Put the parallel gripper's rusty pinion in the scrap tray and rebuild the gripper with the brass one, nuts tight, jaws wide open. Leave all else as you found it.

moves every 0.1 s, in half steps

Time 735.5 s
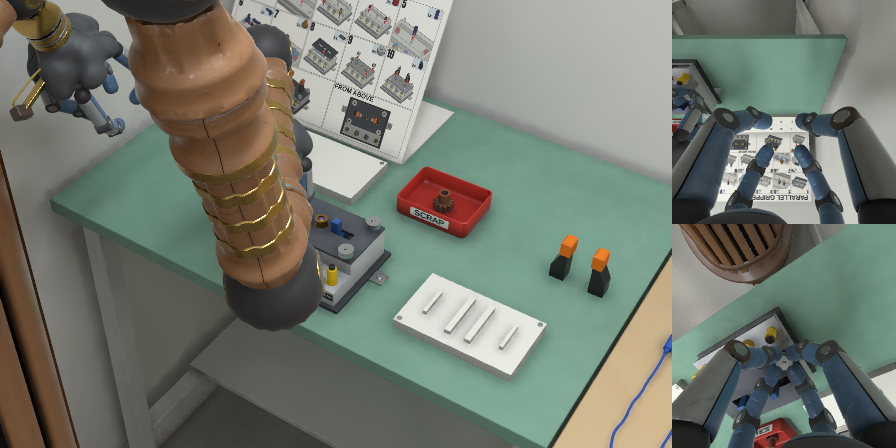C541 R476756548500600500536500593015t500483677i518498677m501517677r483502677e483692444 L417720570526588538406533488050t500535679i535500679m500465679r466500679e346679455

R500496498500520500500t500516490i475502484m498476485r524497484
R498496498500520500500t500516491i475504485r524496485
R498494498500520500500i475505484
R500494498500520500500t500518489i472505481m497473483r527495482
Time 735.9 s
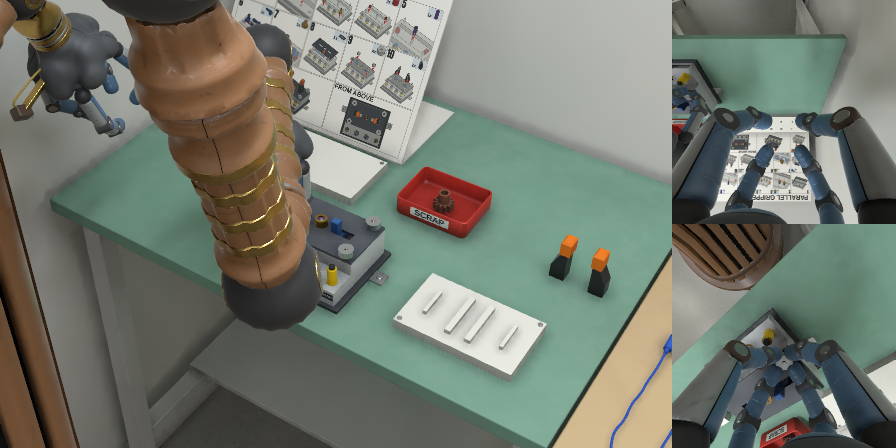C541 R476756548499600499549501587015t500483677i518497677m502517677r483502677e483692445 L417720570526588538406533488050t500535679i535500679m500465679r466500679e346679455

R500496498502522498500t500521486i468506477m496470479r531494478
R500494498502522498500t500523484i465506474m496467476r534494475
R500494498500522500500
R500494498500522500500i465507474r534493475
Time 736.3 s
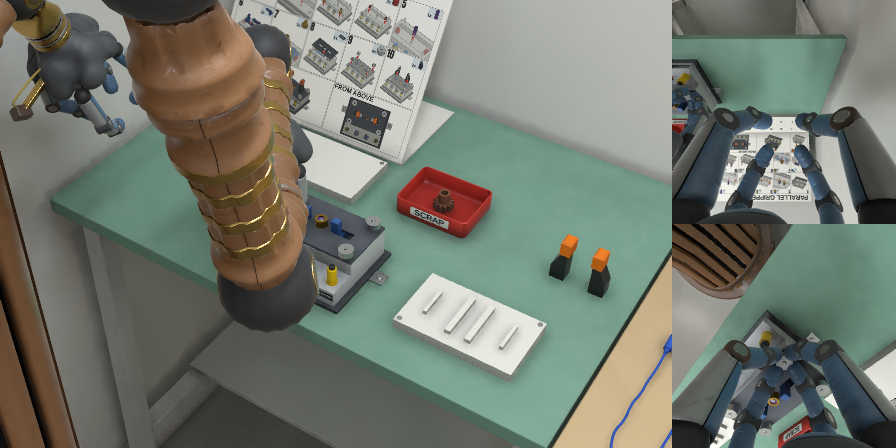C541 R476756548500600500563500578014t500483677i517497677m503517677r483503677e482692444 L417720570526588538406533488050t500535679i535500679m500465679r466500679e346679455

R500494498500520500500i465508474m495467476r533492475
R500494498500520500500
R500494498500522500500
R500494498502522500500i465509474m494467476r533490475
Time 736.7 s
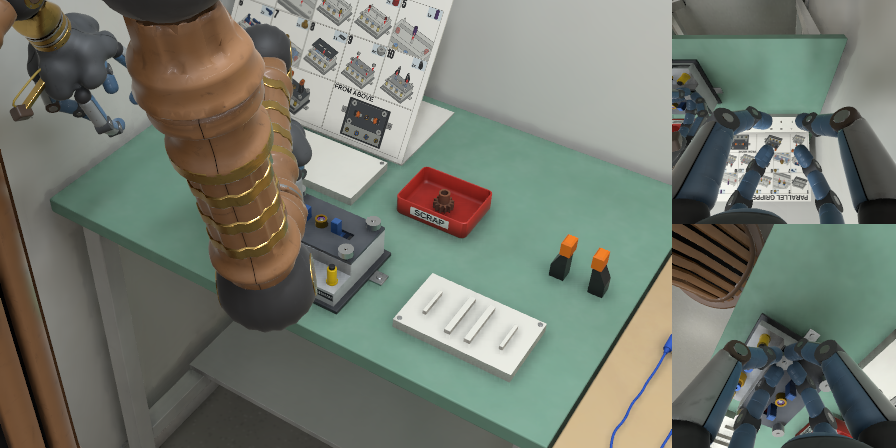C541 R476756548500600499573501569014t500483677i517497677m503517677r483503677e481692444 L417720570526588538406533488050t500535679i535500679m500465679r466500679e346679455

R500494498502518500500
R500494498500514500500i465510474
R500494498500510500500
R500496498500508498500t501522485i465511474m493467476r533488475
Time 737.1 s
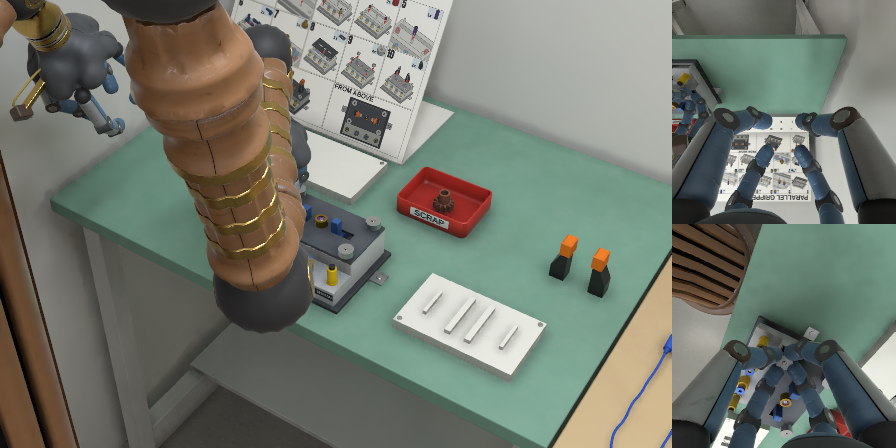C541 R476756548499600500579501561014t500483677i517497677m503517677r483503677e481692444 L417720570526588538406533488050t500535679i535500679m500465679r466500679e346679455

R500496498500508498500
R500494498500510500500t501522485i465512474m492467476
R500496498500510500500
R500496498500508500500t501522485i465513474r533487475
